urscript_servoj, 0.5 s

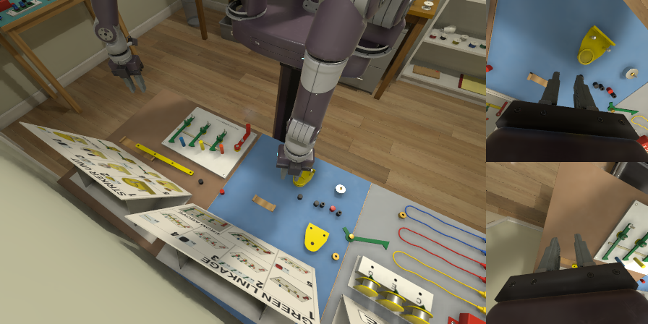R joints 46 67 -16 106 1 22 -78, 358 -495 140, 0 1 -100, -52 85 1, 30. L joints -5 45 29 103 6 3 22, 380 156 96, -1 0 -100, -39 92 0, 30. Torso joints 845. Base. Camera 742 232 727, -44 -30 -85, -53 85 -3
servoj([0.8018, 1.1703, -0.2743, 1.8565, 0.0107, 0.3923, -1.3587]) # right
rq_move(173) # right
servoj([-0.0959, 0.7882, 0.5136, 1.7983, 0.1088, 0.0461, 0.3884]) # left
rq_move(175) # left
set_torso([0.845])
set_base([0.000, 0.000, 0.0000])

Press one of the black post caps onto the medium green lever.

servoj([0.8022, 1.1711, -0.2744, 1.8554, 0.0101, 0.3926, -1.3584]) # right
servoj([0.0616, 0.9269, 0.5243, 1.6819, 0.0800, 0.0089, 0.4700]) # left
set_base([0.000, 0.000, 0.0001])
